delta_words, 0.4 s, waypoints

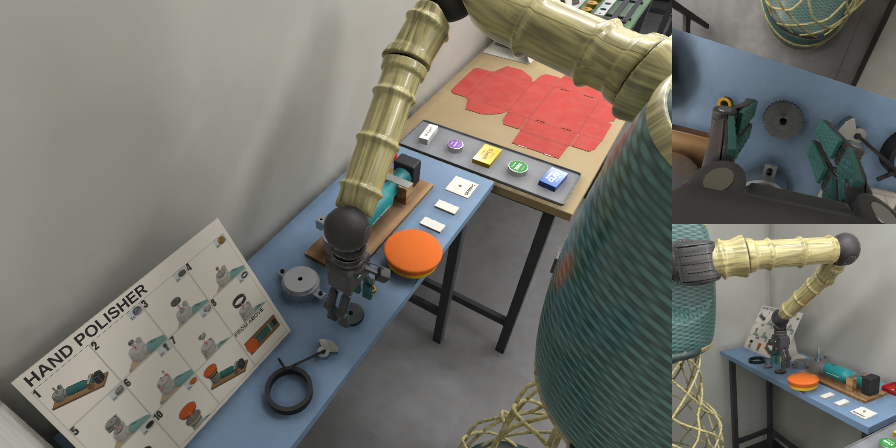R -5 883 640, 0 100 -1, -59 0 -80, 76. Base. Camera 929, -3 71 71, 100 4 0

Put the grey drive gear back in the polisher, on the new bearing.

R right 1 down 19 close 4 B500500500
